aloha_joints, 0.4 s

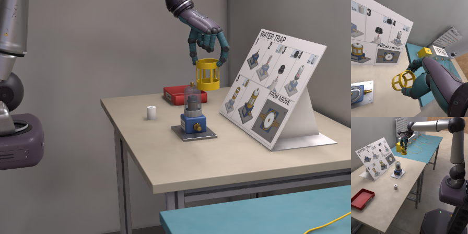R joints -10 16 -26 86 -9 45 28, 585 -139 236, 0 0 -100, 80 -60 0, 50, tips 14 14 124, 24 78 126, 6 80 125, -10 43 56, -22 41 51. Torso joints 597. Base. Camera 137 -1566 494, 23 94 -26, 97 -25 -3
[-0.171, 0.281, -0.460, 1.507, -0.163, 0.790, 0.487, 0.52, 0.014, 0.014, 0.124, 0.024, 0.078, 0.126, 0.006, 0.080, 0.125, -0.010, 0.043, 0.056, -0.022, 0.041, 0.051, 0.597, 0.000, 0.000, 0.000]

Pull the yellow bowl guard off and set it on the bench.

[-0.083, 0.332, -0.450, 1.562, -0.099, 0.666, 0.402, 0.36, 0.018, 0.052, 0.113, 0.022, 0.060, 0.122, 0.005, 0.059, 0.119, -0.010, 0.043, 0.056, -0.021, 0.041, 0.052, 0.597, 0.000, 0.000, 0.000]
